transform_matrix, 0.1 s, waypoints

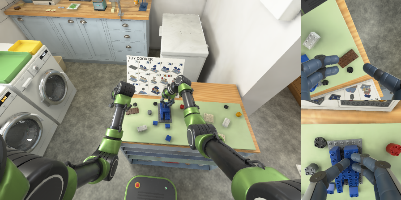R 640 -64 76, 1 0 -100, 11 -99 0, 2, tips 0 -11 145, 12 9 145, -12 9 145. L 540 226 151, 0 0 -100, 49 87 0, 44, tips 0 31 129, 12 -30 130, -12 -30 131. Base. Camera 98 6 898, 56 5 -82, 9 -100 0
right matrix: 0.994 0.107 0.008 0.640 0.107 -0.994 -0.004 -0.064 0.008 0.005 -1.000 0.076; gripper: 0.002; thumb: 0.000 -0.011 0.145; index: 0.012 0.009 0.145; middle: -0.012 0.009 0.145
left matrix: -0.872 0.489 0.002 0.540 0.489 0.872 -0.004 0.226 -0.004 -0.003 -1.000 0.151; gripper: 0.044; thumb: 0.000 0.031 0.129; index: 0.012 -0.030 0.130; middle: -0.012 -0.030 0.131
base: 0.000 0.000 0.000

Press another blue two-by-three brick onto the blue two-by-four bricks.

right matrix: 0.994 0.110 0.004 0.641 0.110 -0.994 0.008 -0.064 0.004 -0.007 -1.000 0.087; gripper: 0.000; thumb: 0.000 -0.003 0.143; index: 0.012 0.006 0.145; middle: -0.012 0.007 0.145
left matrix: -0.868 0.496 0.001 0.544 0.496 0.868 -0.005 0.227 -0.003 -0.004 -1.000 0.150; thumb: 0.000 0.030 0.129; middle: -0.012 -0.030 0.130
base: 0.000 0.001 0.000
